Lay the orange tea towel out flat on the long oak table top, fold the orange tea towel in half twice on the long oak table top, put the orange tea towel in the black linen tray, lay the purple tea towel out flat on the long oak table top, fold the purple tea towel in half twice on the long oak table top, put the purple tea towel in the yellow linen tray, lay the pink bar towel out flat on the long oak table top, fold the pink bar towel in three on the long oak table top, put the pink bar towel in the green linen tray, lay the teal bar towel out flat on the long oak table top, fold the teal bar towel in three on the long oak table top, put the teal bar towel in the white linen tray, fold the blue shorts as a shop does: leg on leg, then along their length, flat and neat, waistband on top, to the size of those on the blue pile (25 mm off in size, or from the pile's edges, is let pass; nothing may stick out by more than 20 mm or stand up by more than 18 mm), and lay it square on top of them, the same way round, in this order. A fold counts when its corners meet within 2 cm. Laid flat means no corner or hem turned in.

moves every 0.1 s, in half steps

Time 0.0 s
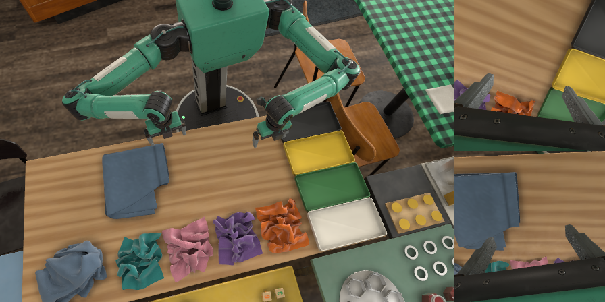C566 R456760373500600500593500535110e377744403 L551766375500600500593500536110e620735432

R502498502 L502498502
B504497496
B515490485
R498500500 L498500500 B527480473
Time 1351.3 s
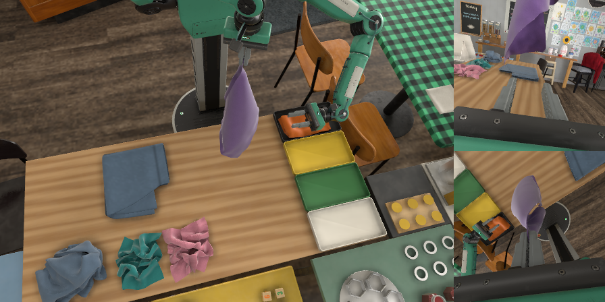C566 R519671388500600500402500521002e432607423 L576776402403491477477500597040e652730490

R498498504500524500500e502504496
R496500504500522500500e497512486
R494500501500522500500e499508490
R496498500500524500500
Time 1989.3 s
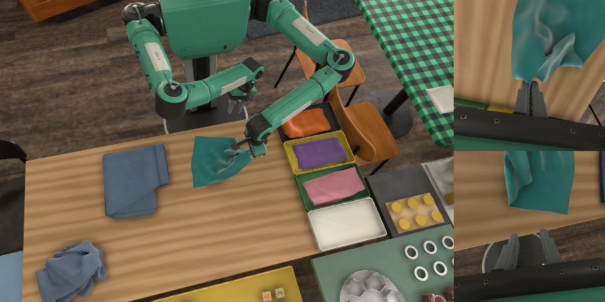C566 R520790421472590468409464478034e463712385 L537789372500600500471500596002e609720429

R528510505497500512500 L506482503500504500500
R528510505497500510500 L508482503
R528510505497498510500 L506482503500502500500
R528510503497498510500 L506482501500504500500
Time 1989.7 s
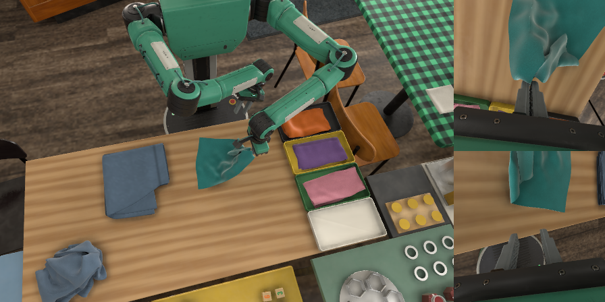C566 R527792421465587466413456478034e473714389 L539785372500600500473500596002e610718430

R528508503497500512500 L506482501
R526508503497500512500 L506482501500502500500
R526508503495500510500 L506482503500502500500
R526508503495500510500 L506482505500504500500
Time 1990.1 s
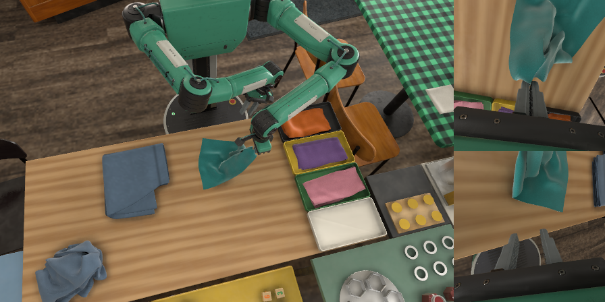C566 R533794421457583464417448480034e482716394 L541782372500600500475500597002e612716431

R528508503497500510500 L506484505
R528510505497500510500 L506484503500502500500
R522508504497500508500 L504486502500502500500
L502492502
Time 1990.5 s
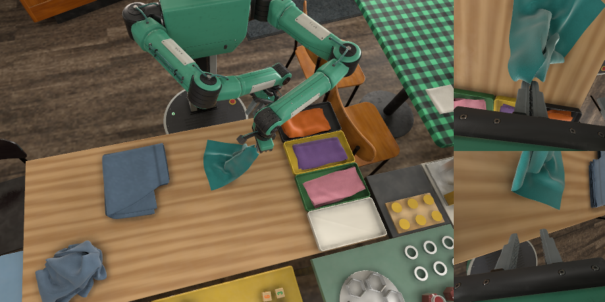C566 R538796422452579462421442481034e489719400 L543779372500600500477500597002e613715432

hold
hold
hold
hold
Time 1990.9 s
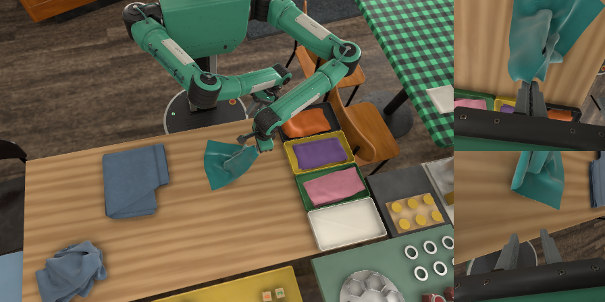C566 R538796422452579462421442481034e490719400 L542779372500600500477500597002e613715432

hold
L496498502
R496498502
hold
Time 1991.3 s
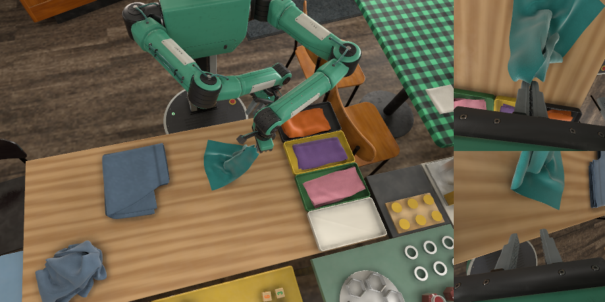C566 R538796422452579462421442481034e490719400 L542779372500600500477500597002e613715432

hold
hold
R482490498503496492508 L498488504
R466480497506494484500 L500478504
R456476496508494481500 L498472504
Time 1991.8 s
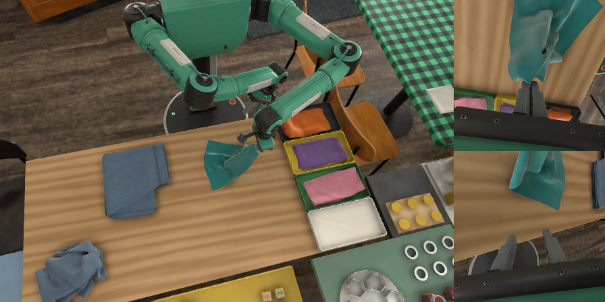C566 R535794421457582463418447478042e484716396 L543777372500600500477500597002e613714432

R456478498508494481500 L497472506
R458478500506494482500 L499472506
R460478502506494482500 L501474506
R458478500506494480500 L501474506
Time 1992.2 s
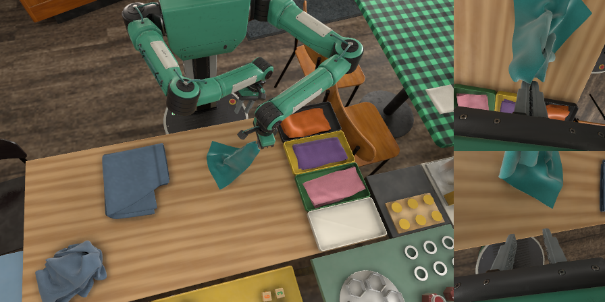C566 R526790421471589465413460472042e471712389 L543772373500600500477500597002e614712433

R458478498506494480500 L500474504
R458478498508494483500 L498472504
R458476498508494483500 L499472506
R458474498506494480500 L499472506
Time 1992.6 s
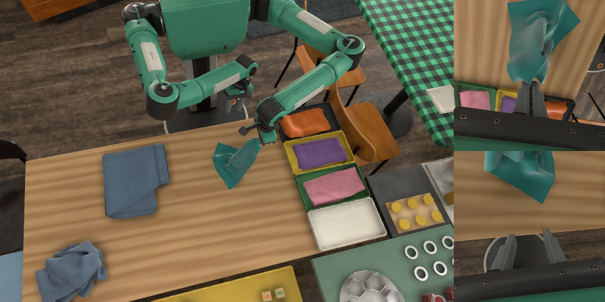C566 R517785420486594469409475466042e455709383 L543766374500600500477500597002e614709434

R458474498506494480500 L499474506e496482500
R458474498508494483500 L497474506
R460476498506492482500 L497474506
R463484492504486482500 L497476506
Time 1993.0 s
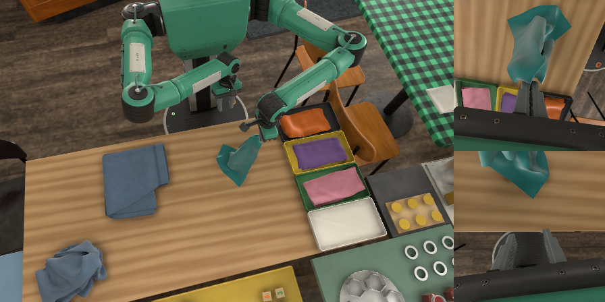C566 R509780419501596473409489460042e437708379 L543761375500600500477500597002e615706435

R467490485504480482500 L497480508
R470496481504478482500e401506500 L497482510
R470498481502476482500 L497482510
R470498483502476484500 L497482508
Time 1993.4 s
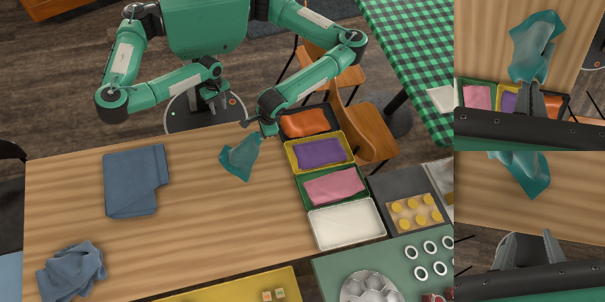C566 R502779415518595476416502446042e416709379 L543757376500600500477500597002e615704436

R470498483502476484500 L499482508
R472496483502476482500 L499482508
R472494483502476482500 L497480510
R469494485504476482500 L497480510
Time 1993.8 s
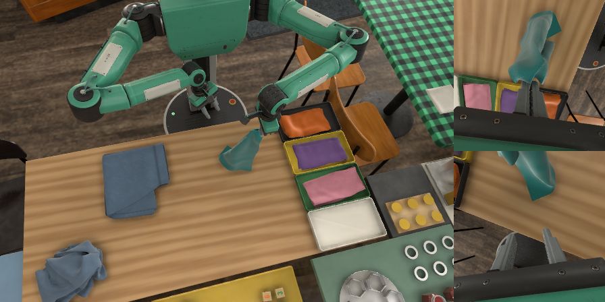C566 R496778411534592482428513432042e394713384 L543754378500600500477500597002e615702436

R469494485504476482500 L499482510
R469496487502476482500 L499482508
R469496487502476484500 L499482508
R469494487502476484500e419506550 L499484508
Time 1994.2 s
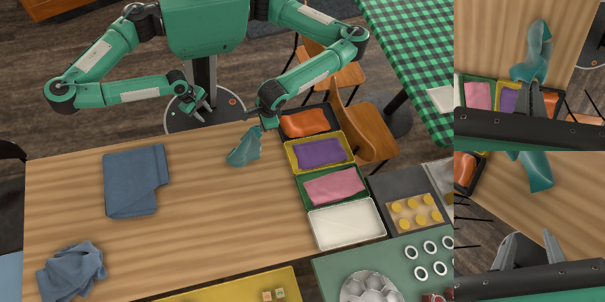C566 R489777408547588491444522420042e374717393 L542750379500600500477500597002e615701437

R471494487504476482500 L501484510
R471494487504476482500 L501482510
R469494487502474482500 L499482510
R469492487502474482500 L497482508
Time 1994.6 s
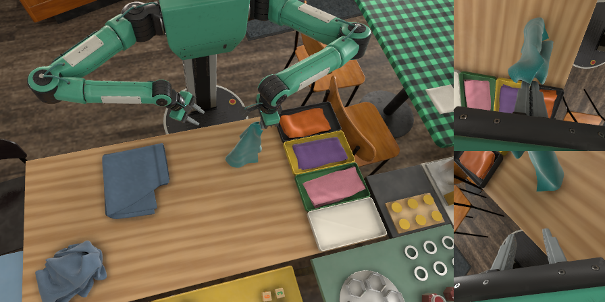C566 R483776405559581503463530412042e358719405 L542747380500600500477500597002e616699438

R471492485502476482500 L499482508
R471492485502476482500 L501482510
R471494485502476482500 L501482512
R480500482496482480500 L499482512
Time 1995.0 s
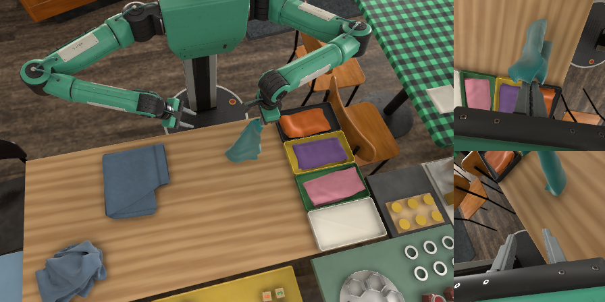C566 R476775401568572516483536408042e349722414 L542743382500600500477500597002e616697438

R494506479492490475500 L499484512
R502508478491494471500 L501484512
R504508476491496471500 L501486512
R502508478491494473500 L499486512
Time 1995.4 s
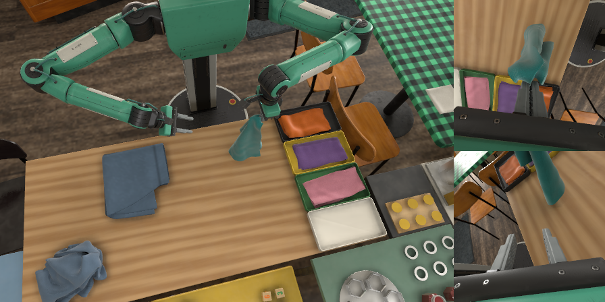C566 R476777396580558516496532405042e346728419 L542740384500600500477500597002e616696439

R502508478491494473500 L497486512
R502508478491496471500 L499486514
R502508478491496471500 L499486514
R502508480491494471500 L499484514
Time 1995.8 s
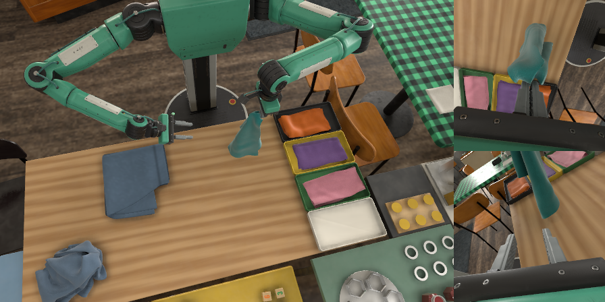C566 R476779391590541516505526404042e345735422 L541737386500600500477500597002e617694440

R502508480491494471500 L499484512
R500508478491494471500 L501486512
R500506476491494473500 L501486514
R500506478491494473500e515540495 L501486514
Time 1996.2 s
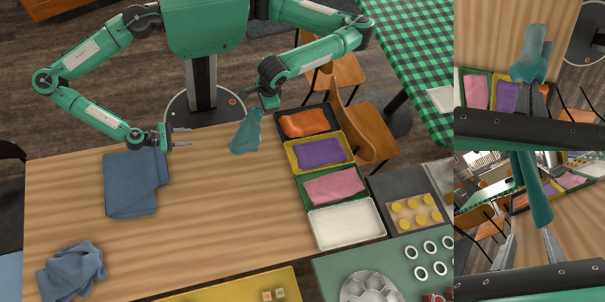C566 R475781385596523518514518403042e346744423 L541734388500600500477500597002e617693441

R500506480491496471500e517542496 L501486514
R498506480491496471500 L499486512
R498506480491496471500 L497484512
R496506480491494471500 L497484512
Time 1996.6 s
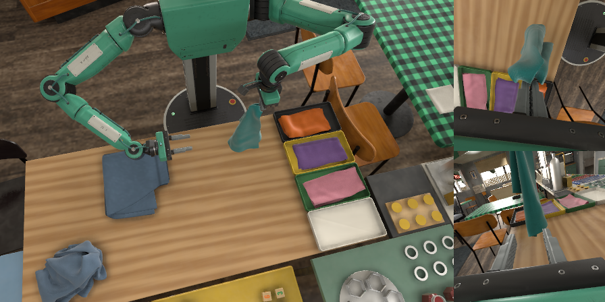C566 R475783380598503521520507402042e350753422 L540732391500600500477500597002e617692442

R496508483491494473500 L499486512
R499504490
R500500498498500496500 L501496506
hold
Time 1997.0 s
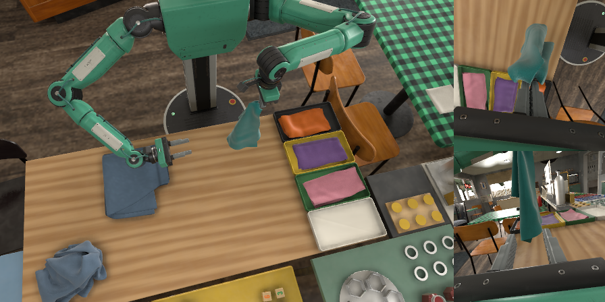C566 R474784377597492523523500403042e353759422 L540730392500600500477500597002e617691442

hold
hold
hold
R504498502 L504500502
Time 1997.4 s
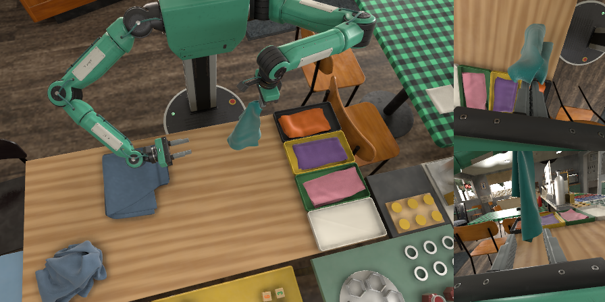C566 R474784377597492523523500403042e353759422 L540730392500600500477500597002e617691442

R506498503
hold
hold
hold
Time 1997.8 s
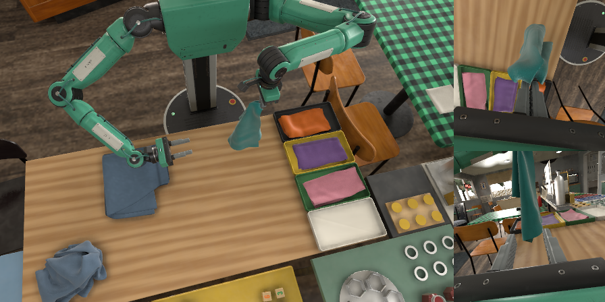C566 R475784377597492523523500403042e353759422 L540730392500600500477500597002e617691442

hold
hold
hold
R502494504 L502494502
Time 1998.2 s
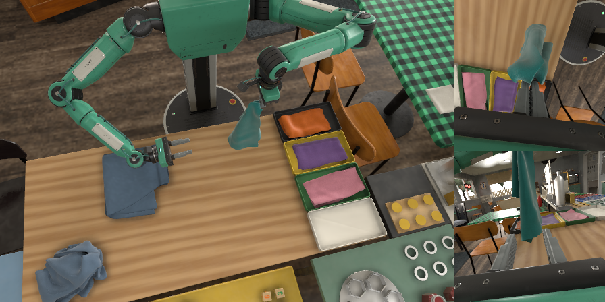C566 R475784377597492523523500403042e353759422 L540730392500600500477500597002e617691442

R502484504e502486496 L502484502e498482500
R500468502e505470494 L502468504e498466500
R500456502e504458496 L502454504e498456498
R502446504e502454496 L502446504e496452498
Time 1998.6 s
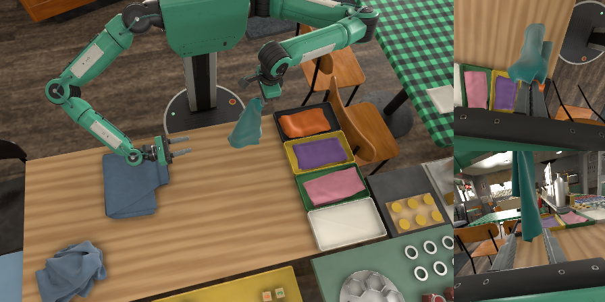C566 R474778377597492523523500403042e353753422 L540724392500600500477500597002e617684443

R502444502e502454496 L502446502e496454498
R502446502e502456496 L500448502e496456498
R502454502e502460496 L500454502e496460496
R500462502e504464496 L502462502e498462498
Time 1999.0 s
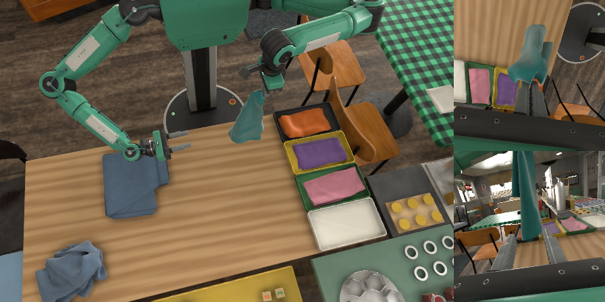C566 R475767378597492523523500403042e353743422 L540713392500600500477500597002e617675443

R500460502e504464498 L502460502e498462498
R502460502e504464498 L502460504e498462498
R502458504e504462496 L502458504e498462496
R502458504e504460496 L502458504e498462496
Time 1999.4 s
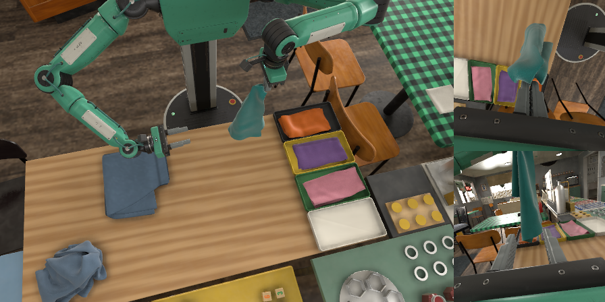C566 R475759378597492523523500403042e353735422 L540705392500600500477500597002e617666443

R502460502e504462496 L502460502e498460496
R500470502e506468497 L502470502e500466496
R500484502e506482497
L502496504
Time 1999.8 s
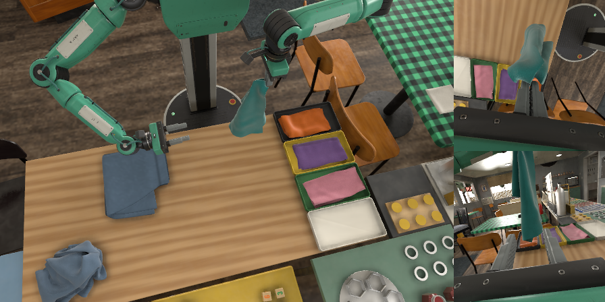C566 R474753378597492523523500403042e353727422 L540699392500600500477500597002e617659442

hold
hold
hold
hold
hold
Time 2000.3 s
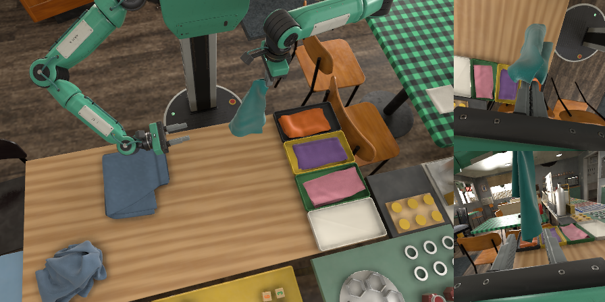C566 R475753377597492523523500403042e353728422 L540699392500600500477500597002e617659443

hold
hold
hold
hold
hold
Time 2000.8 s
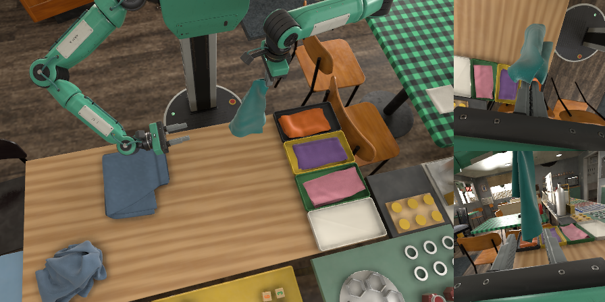C566 R475753377597492523523500403042e353728422 L540699392500600500477500597002e617659443

hold
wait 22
L502498502500492500500
L502498502500482500500
L502498504500476500500
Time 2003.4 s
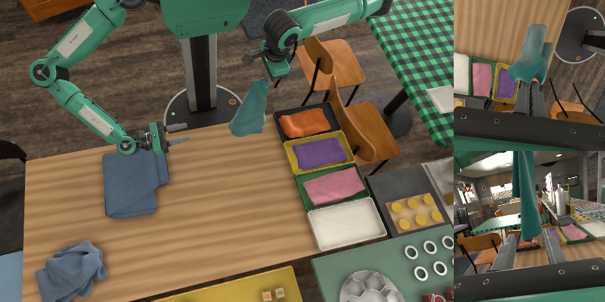C566 R475753377597492523523500403042e353727422 L541699392500600500470500596002e617659443

L502498504500476500500
L502498504498478500500
L502498502498478500500
L502498502500476500500
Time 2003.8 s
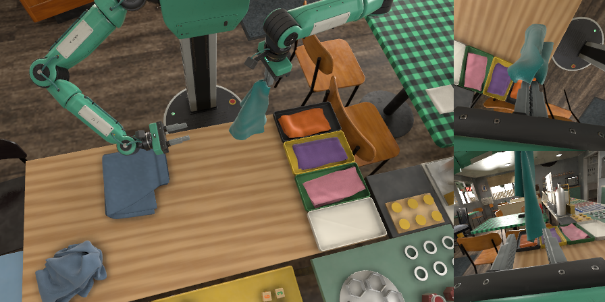C566 R475753377597492523523500403042e353728422 L541699392500600500454500589002e617658443

L502498504500476500500
L500498504500476500500
L502498504500476500500
L502498504500478500500
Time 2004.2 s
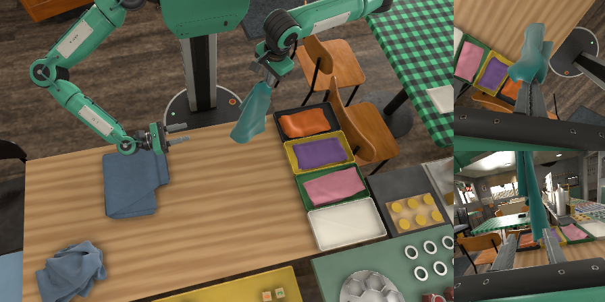C566 R475753377597492523523500403042e353728422 L541699392500600500439500579002e617657443

L502498502500478500500
L502498502500478500500
L502498502500476500500
L502498504498476500500e498490504
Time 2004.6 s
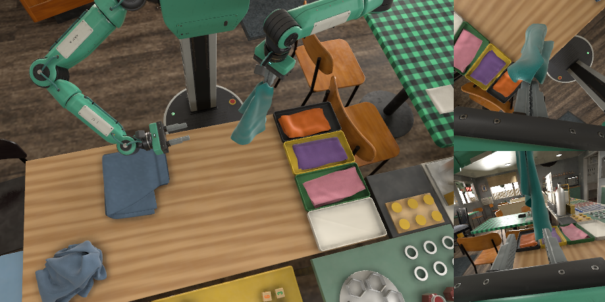C566 R475753377597492523523500403042e353728422 L541699392500600500427500568002e617656444

L502498504498476500500
L502496504500478500500
L502498502500478500500
L502498502
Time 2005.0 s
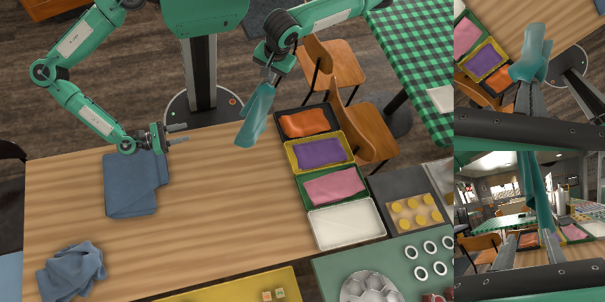C566 R475752378597492523523500403042e353728422 L541699392501600500416500554002e617654445

hold
hold
hold
L502498504500498500500
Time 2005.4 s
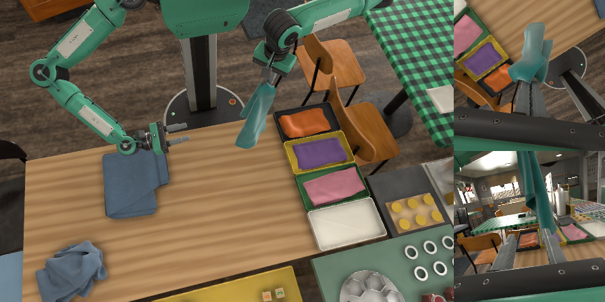C566 R475753377597492523523500403042e353728422 L541698392501600500415501553002e617654445

hold
hold
hold
hold
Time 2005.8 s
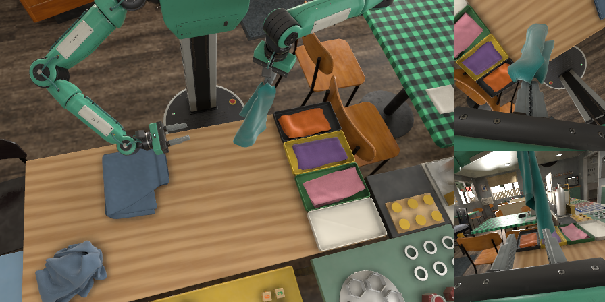C566 R475753377597492523523500403042e353728422 L541698392501600500415501552002e617654445

hold
hold
hold
hold
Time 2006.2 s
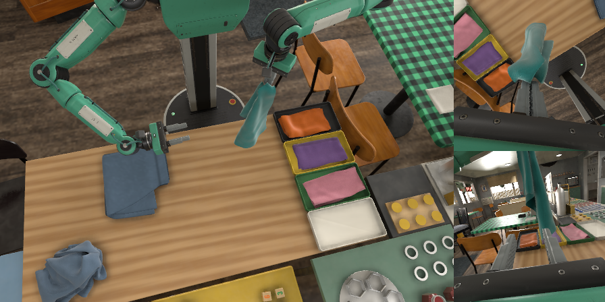C566 R475753377597492523523500403042e353728422 L541698392501600500415501553002e617654445

hold
hold
hold
hold
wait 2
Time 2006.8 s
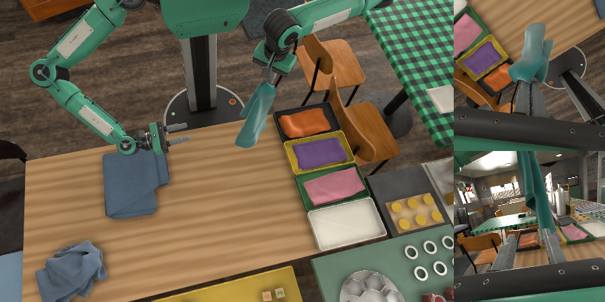C566 R475753377597492523523500403042e353728422 L541698392501600500415501553002e617654445

hold
hold
hold
hold
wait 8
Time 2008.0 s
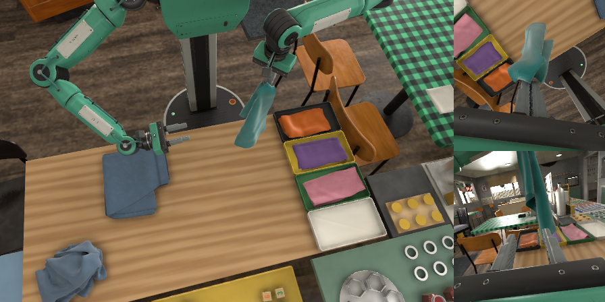C566 R475753377597492523523500403042e353728422 L541698392501600500415501553002e617654445

L502500502500490500500
L502500502500480500500
L502498504500478502500
L502498504498478502500
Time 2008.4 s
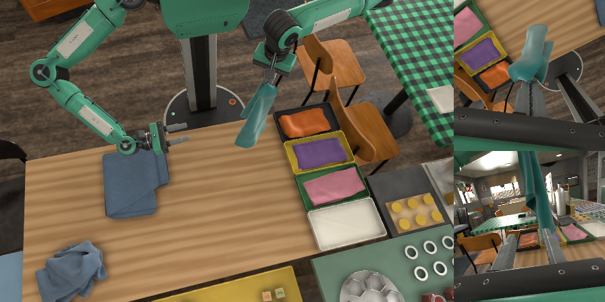C566 R475753377597492523523500403042e353728422 L541699392500600500410500543002e617653445

L502498504498476500500
L502498502500476500500
L500498502500478500500
L500500502500476500500
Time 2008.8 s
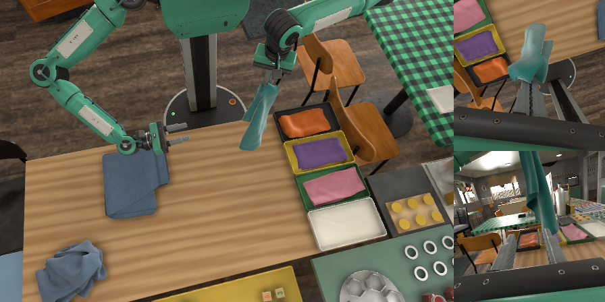C566 R475753377597492523523500403042e353728422 L541699392500600500404500527002e617653446

L500500504500476500500
L502498504500476500500e496490502
L502498504500478500500
L502496504500478500500
